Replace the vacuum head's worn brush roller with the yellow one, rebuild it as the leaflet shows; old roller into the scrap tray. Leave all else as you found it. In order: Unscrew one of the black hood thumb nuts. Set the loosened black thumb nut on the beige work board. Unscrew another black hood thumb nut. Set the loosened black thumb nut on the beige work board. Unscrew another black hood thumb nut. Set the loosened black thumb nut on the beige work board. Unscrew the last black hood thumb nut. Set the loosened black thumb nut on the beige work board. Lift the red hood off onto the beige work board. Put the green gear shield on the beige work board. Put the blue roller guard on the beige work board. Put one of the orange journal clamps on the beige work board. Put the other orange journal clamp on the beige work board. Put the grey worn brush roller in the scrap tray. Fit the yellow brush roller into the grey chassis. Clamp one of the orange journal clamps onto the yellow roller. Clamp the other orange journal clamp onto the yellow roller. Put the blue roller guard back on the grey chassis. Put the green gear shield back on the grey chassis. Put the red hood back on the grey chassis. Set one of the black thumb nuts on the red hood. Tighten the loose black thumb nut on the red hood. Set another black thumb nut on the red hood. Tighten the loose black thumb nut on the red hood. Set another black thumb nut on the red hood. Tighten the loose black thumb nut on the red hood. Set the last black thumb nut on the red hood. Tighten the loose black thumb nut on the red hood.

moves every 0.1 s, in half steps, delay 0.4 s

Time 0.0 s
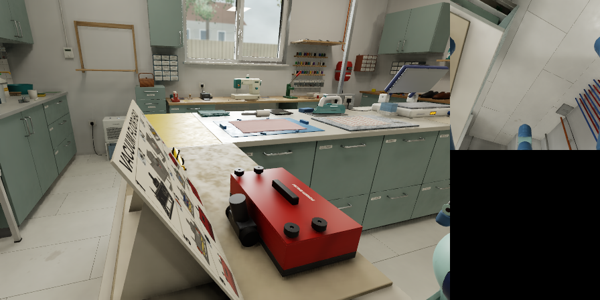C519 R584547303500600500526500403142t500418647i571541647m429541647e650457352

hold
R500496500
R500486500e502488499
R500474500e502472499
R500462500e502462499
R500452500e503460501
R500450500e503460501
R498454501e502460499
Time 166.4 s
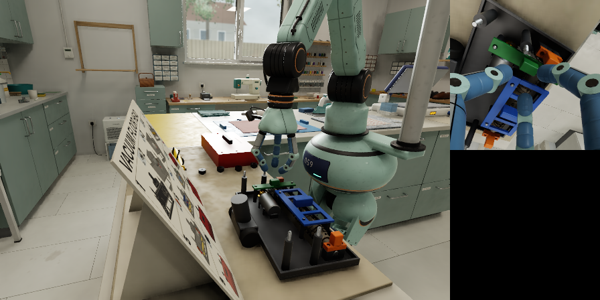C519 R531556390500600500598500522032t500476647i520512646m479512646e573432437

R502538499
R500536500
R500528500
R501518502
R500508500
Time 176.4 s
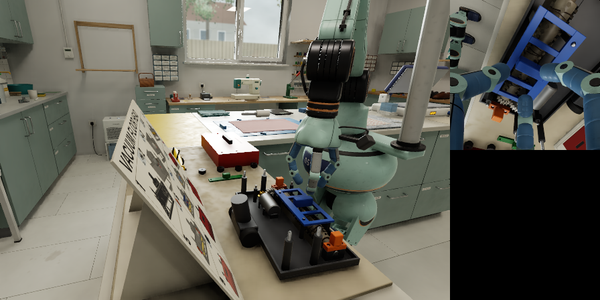C519 R546557368500600500402500478036t500474647i523513646m478513646e578436425

R500516500
R500508500
hold
R500500500500502500500
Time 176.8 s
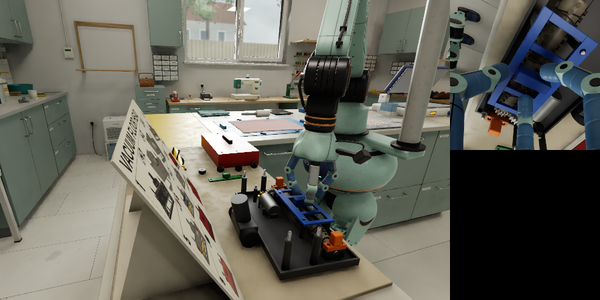C519 R546565369500600500402500478036t500474647i523513646m478513646e576439422

hold
hold
Rt500506500i497498501m503498501
hold
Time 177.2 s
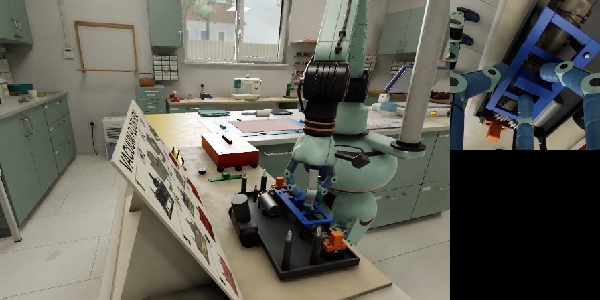C519 R546565369500600500402500478036t500474647i523513646m478513646e576440421

Rt500506500i496498500m504497500
Rt500506500i495497500m505497500
Rt500506500i495497500m505497500
Rt500506500i495497500m505497500
Rt500500499i495497499m505497499
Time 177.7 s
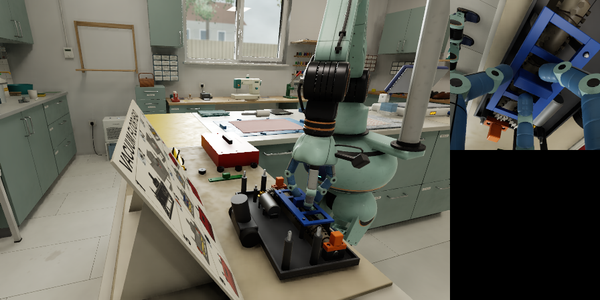C519 R546565369500600500402500479028t500480647i520512647m481511647e576440421

Ri495497499m505497499
Rt500502499i499499499m501499499
Rt500508498i495497497m505497497
R500498500t500512495i490495494m510495494
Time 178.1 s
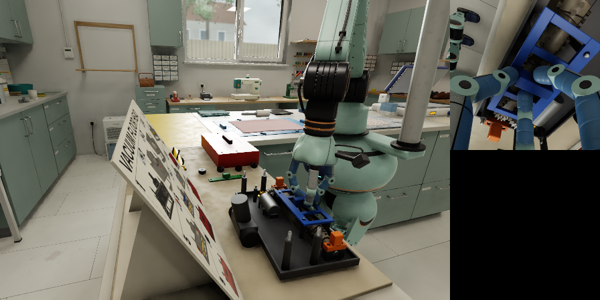C519 R547565369500600500402500479017t500484647i515509647m486508647e576440421

R500496500t500514494i486493492m514493492
R498488501
R498472501t500511495
R496454502
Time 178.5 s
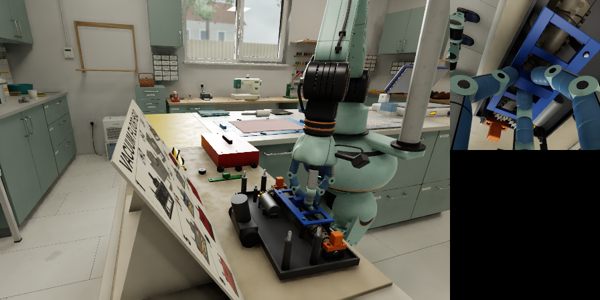C519 R547565369500600500402500479014t500485647i514507646m487507646e576440421

R498448501t500507496i486494493m513494493
R501452502
R502470499
R502488499t500507497i486495493m514495493
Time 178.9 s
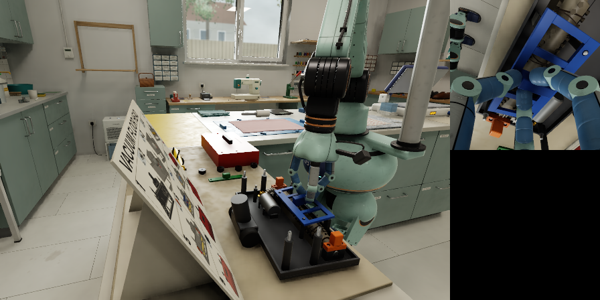C519 R546561369500600500402500479010t500489645i513506645m488506646e577437424

hold
hold
R491468543499498503500
R483438586497496508500i486496493m515496493
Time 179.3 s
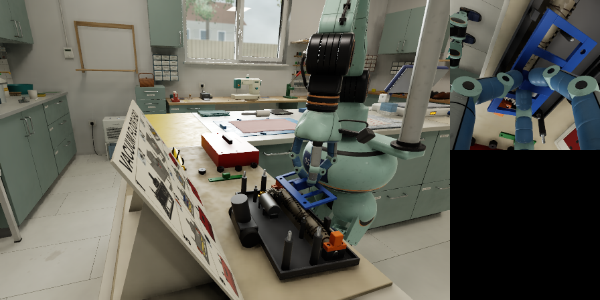C519 R547553369500600500402500479010t500489645i513506646m488505646e579434427

R480434614496496511500
R484456618498496510500
R482480624498496510500
R482502624500496509500
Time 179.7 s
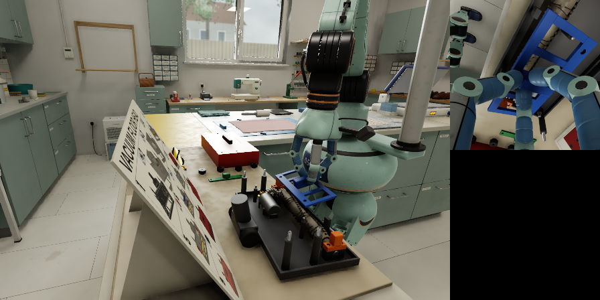C519 R544546378497600499403497477010t500489645i512506646m488506646e582429436

R482532619500496511500
R485560605500498511500t500506497i485496493m516496492
R489586584500498511500
R491598563500496511500t500505497i485496492
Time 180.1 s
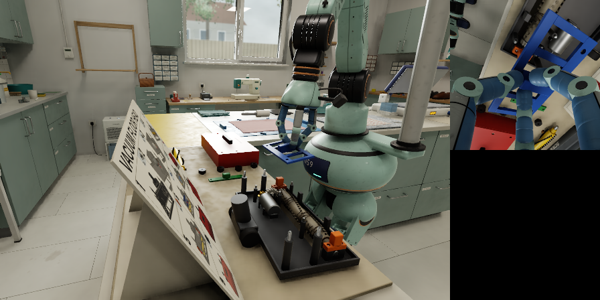C519 R541541404490599496404489475010t500489645i512507646m488506646e590421455

R496574535499496507500i484496492
R499544513
R500524504499500503500
R500522504t500504498m516496492
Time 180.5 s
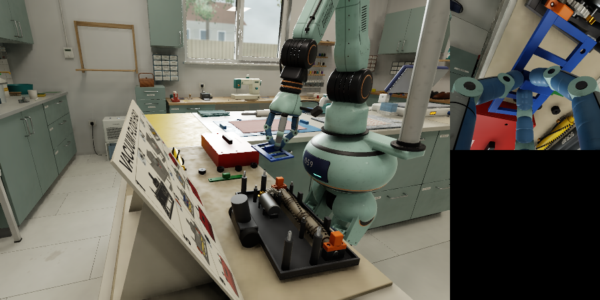C519 R538557422483598494406482472010t500490645i513507646m488506646e585422455

R498524505501500502500
R497524503502498504500
R497524503
R500522504499500503500
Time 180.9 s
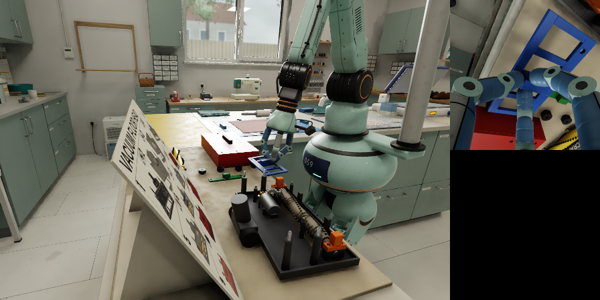C519 R537564424481598493406480472010t500490645i512507646m488506646e579425451

R500522504t500503499m516497492
R500522504499500503500
R497524503
R499524503m517497491
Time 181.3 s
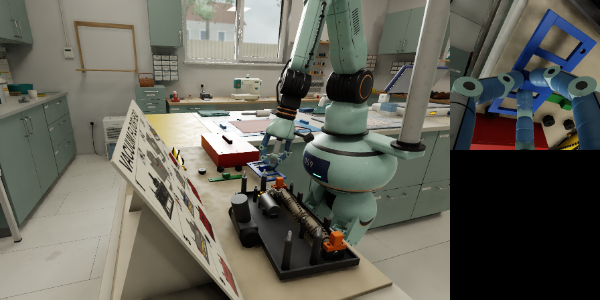C519 R537570425479598494407478471010t500490645i512507646m488506646e574428448

R500524500
R502520499i484497492
R502512499t500503499m516497492
R500506500498500501500
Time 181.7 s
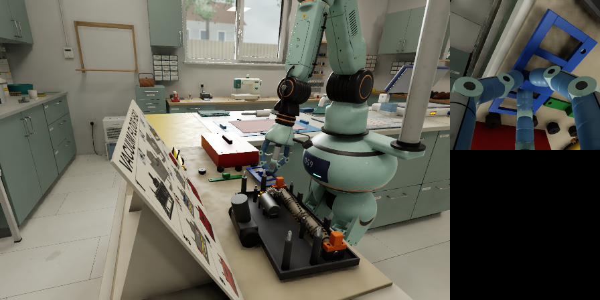C519 R537575426479598494407478471010t500489645i512507646m488507646e569431445

Rt500502499
Rt500501499
hold
Rt500501500i487496494m513496494
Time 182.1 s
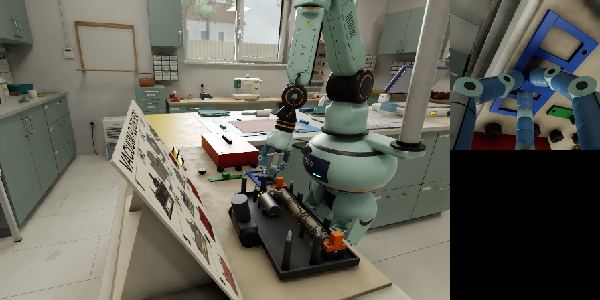C519 R537578426478597493407477471010t500490645i513508646m488507646e567433444

Rt500501500i495499498m505499498
R500502500t500499500i501501500m499501500
Rt500497500i502502500m498502500
Rt500494500i504502500m496502500
Rt500485502i509505500m491505500
Rt500482502
Rt500482504i504502501m495503501
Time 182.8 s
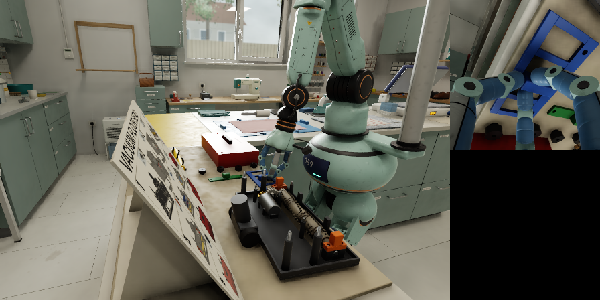C519 R537578426478597493407477471013t500490644i515509646m486508646e567433444

Rt500483504
Rt500497501
R500496500t500504500
R498484501t500506500
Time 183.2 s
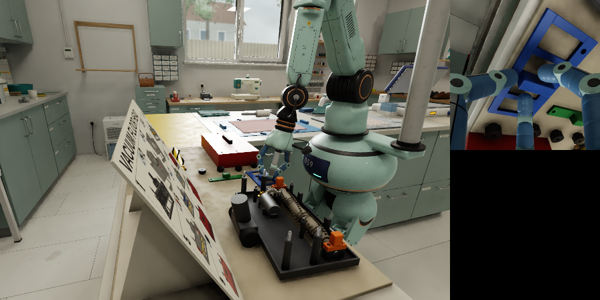C519 R537578426478597493407477471037t500472646i522513646m478513646e567433444

R498472501t500504500
R497468499
R500476496
R499490494501500497500
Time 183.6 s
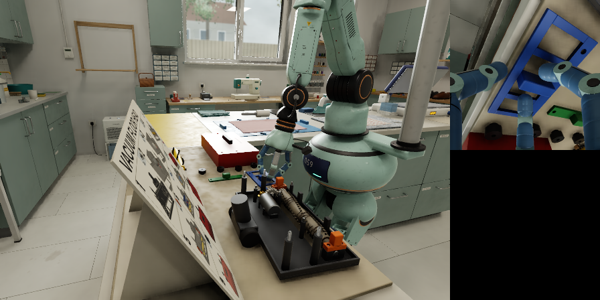C519 R537576426478597492407477471035t500474647i522512647m478513647e568432445

hold
hold
hold
hold
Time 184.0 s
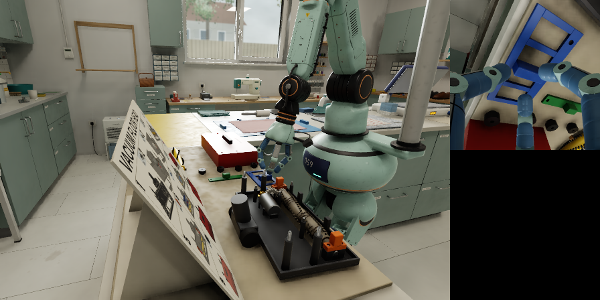C519 R537572425478597492407477472035t500475647i522512647m478513647e572429447

R500496496502500499500
R500492491
R500492489501500497500
R500492489500502496500
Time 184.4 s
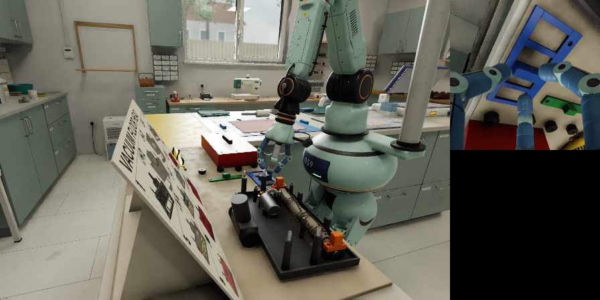C519 R537572425479597492407477471035t500475647i522512647m478513647e572429447

R498490486502502495500
R499484478502502495500
R501474462502502490500
R503462446504504485500
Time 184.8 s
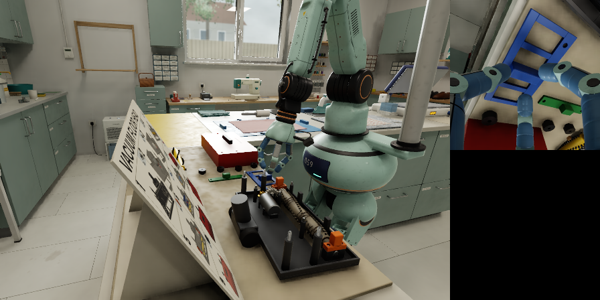C519 R537570423480598494406479472035t500475647i522512647m478513647e574428447

R506456423505506481500
R506458408506508480500
R506474419505506482500
R506488439503504486500
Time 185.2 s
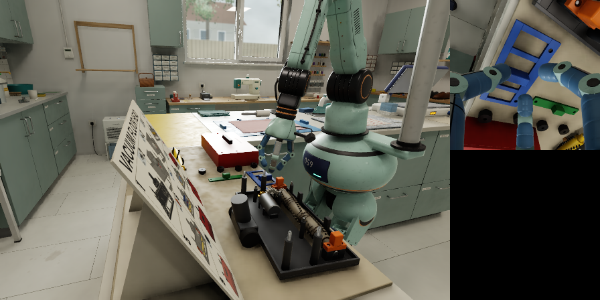C519 R537565416486599496405486474035t500475647i522512647m478513647e577427447

R503496466500502491500
R500496485501502497500
R500498496
hold
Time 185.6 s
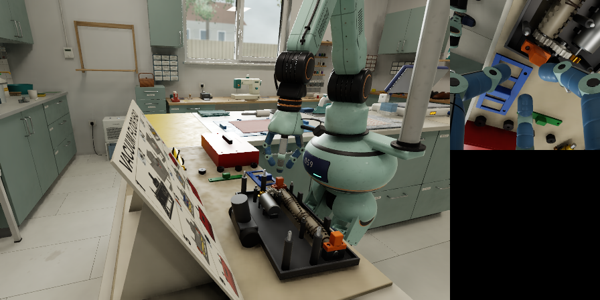C519 R539559399499600500403499477035t500475647i522512647m478513647e577429440

hold
R500500500
R500502500
R497516499498500501500
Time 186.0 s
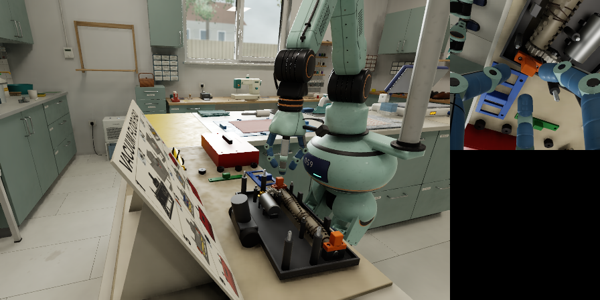C519 R539558397500600501402500478035t500475647i522512647m478513647e576430439

R496530500
R496536500
R497534499
R500526500
R500516500
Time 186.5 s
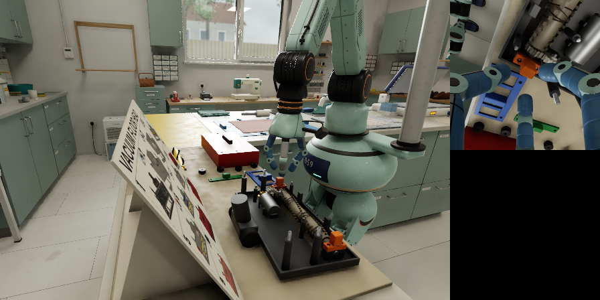C519 R538562397500600500402500478035t500475647i522512647m478513647e574431438

R500508500
hold
hold
hold
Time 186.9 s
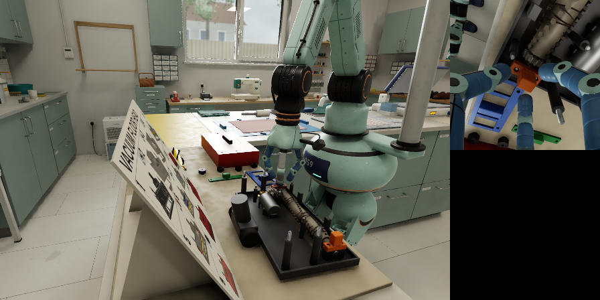C519 R538567397500600500402500478035t500475647i522512647m478513647e572434435

Rt500505500i495497500m505497500
hold
Rt500505500i495497500m505497500
Rt500505500i495497500m505497500
Rt500505500i495497500m505497500
Rt500505500i495497500m505497500
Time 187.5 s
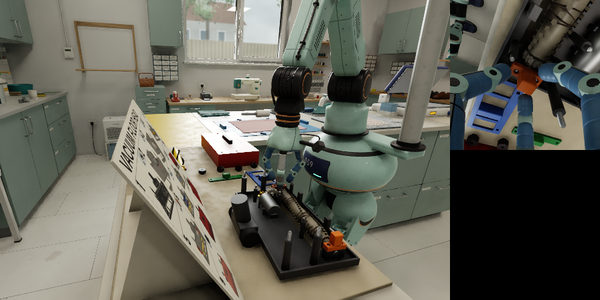C519 R538568397500600500402500478030t500477647i520511647m480512647e571434435

Rt500505500i494497500m505497500
Rt500505500i499500499m501499499
Rt500502499i497499498m503498498
Rt500504498i492496496m508496496
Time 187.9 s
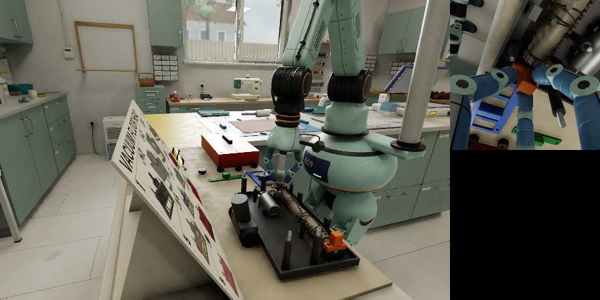C519 R538568397500600500402500478017t500484647i514508647m486508647e571434435

Rt500507496i487493494m513493494
Rt500509495i484491492m516492492
Rt500509495i485492492
hold
R502496499i485493492
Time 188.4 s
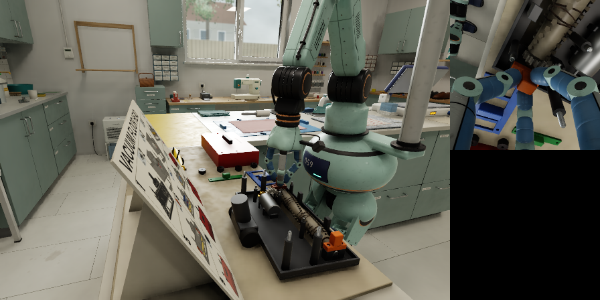C519 R538568397500600500402500478011t500488646i512506647m487506647e571434435

R500492500
R500480500
R500466500
R502456499
R500454500
R498464501
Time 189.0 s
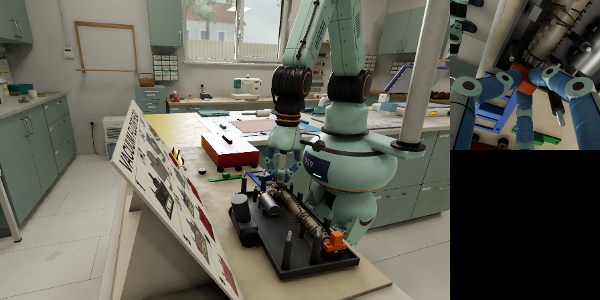C519 R538566397500600500402500478011t500488646i512506647m487507647e572433436

hold
R500496500
R500500500
hold
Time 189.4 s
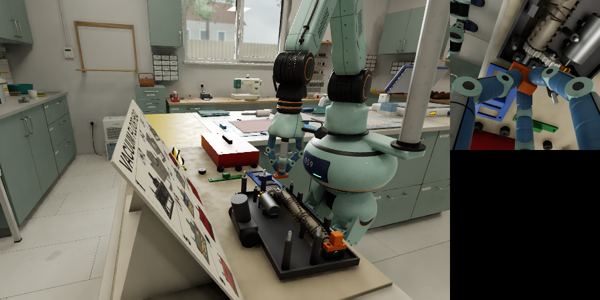C519 R538557397500600500402500478011t500488646i512506647m487507647e577429440

R500490500
R500470500
R475462509498498501500
R433468527498496501500i485494492m516494492
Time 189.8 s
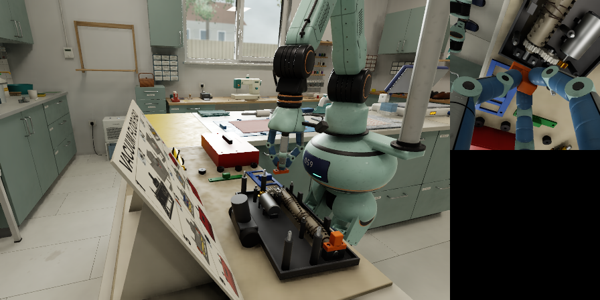C519 R538556397500600500402500478011t500488646i512506647m487507647e577429440

R403492538498496501500
R394524538499496503500
R397550534499494503500
R400566531500494504500
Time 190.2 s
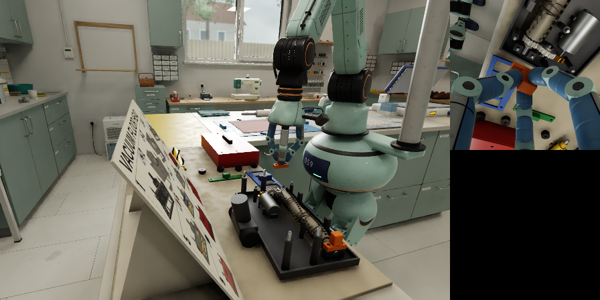C519 R534550398499600499403499477011t500488646i512506647m487507647e577428444

R407580528500496504500
R417588525500496504500
R443578519
R475552509
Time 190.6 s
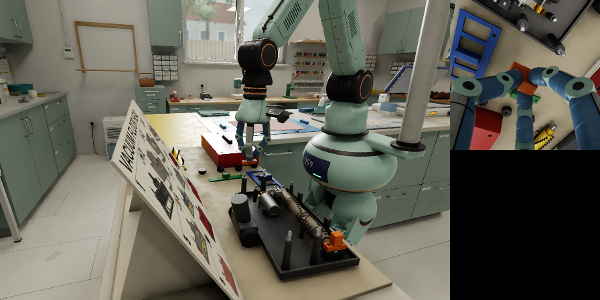C519 R509558407498600498404498473011t500488646i512506647m488507647e563436443

R496530502
R502518499
R500512500
hold
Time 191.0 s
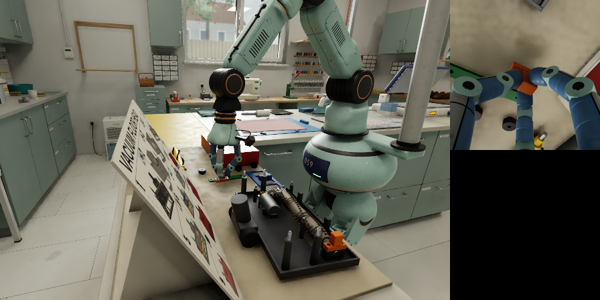C519 R497573411497600498404497471011t500488646i512506647m488507647e550447440

hold
hold
Rt500504498i492497496m508497496
R502500499t500499500i499500500m501500500
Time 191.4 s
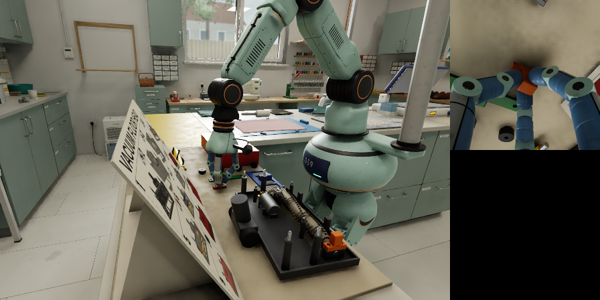C519 R497576411497600498404496471011t500488646i512506647m488507647e549448440

Rt500498500i502501500m498501500
R500502500500498500500t500496500i503502500m497502500
R500502500t500489500i509506499m491505499
Ri509506499m491506499
Ri506504499m494504499
hold
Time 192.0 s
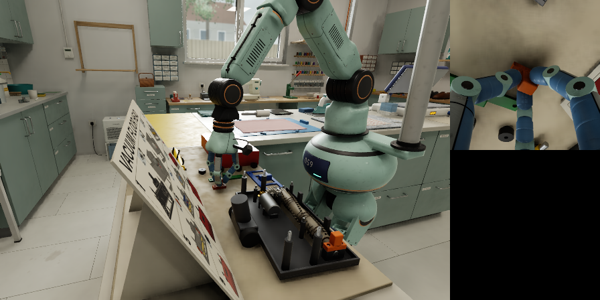C519 R497576411496600498404496471016t500486646i514507647m485508647e549448440

Rm500500501
R500498500m501500500
R500486500i499500500
R500468500t500499501
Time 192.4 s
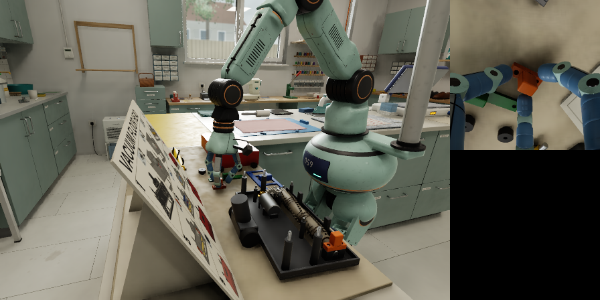C519 R497576411496600498405496471035t500476646i522512646m478513646e549448440

R511446486500502500500
R531424462
R550414439501502497500
R561420425501502497500
R565434415
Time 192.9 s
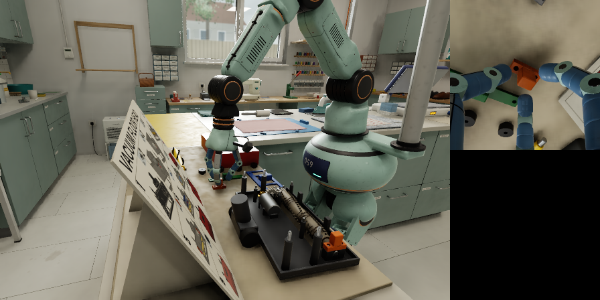C519 R497571410496600498404496471034t500475647i522512646m479513646e553444441

R566450412501502497500
R567464409
R569476404499504498500
R574488400
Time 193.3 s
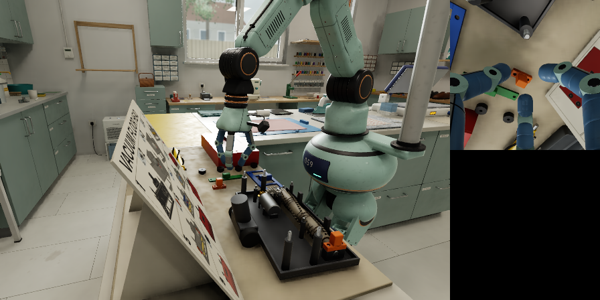C519 R510552394497600498404496472034t500475647i521512646m479513646e565436438

R572498401499502498500
R572508401500502496500
R571518397
R571528399499502498500
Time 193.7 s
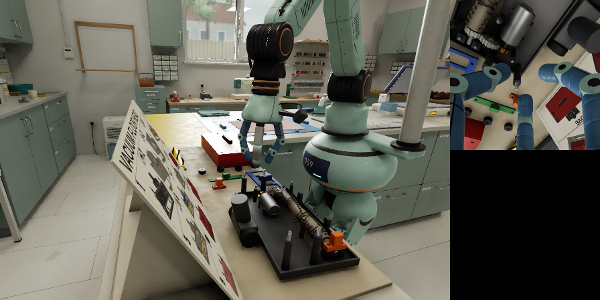C519 R523547377497600499403497474034t500475647i521512646m479513646e572436431

R573540407499502498500
R565542424499502498500
R543534448499502498500
R525522472
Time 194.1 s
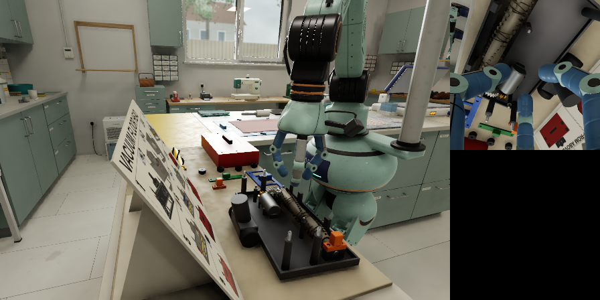C519 R540550353499600500403499476034t500475647i521512646m479513646e576442418

R511512486497502499500
R505506496
hold
hold
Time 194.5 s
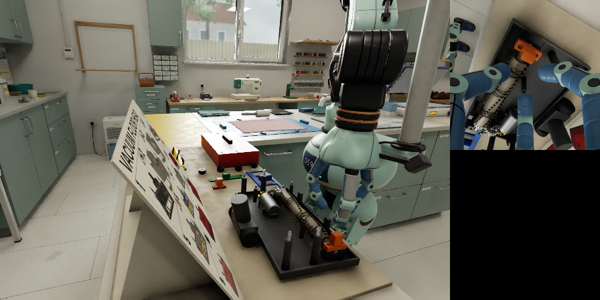C519 R551557340500600500403500477034t500475647i521512646m479513646e579449409

hold
R498514501
R497530503
R497538503
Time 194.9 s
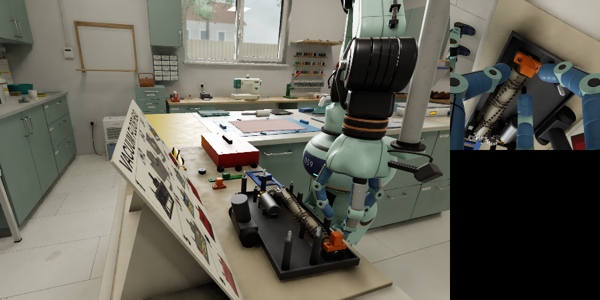C519 R552558340500600499402500478034t500475647i521512646m479513646e579449408

R498536501
R499526498
R500518500
hold
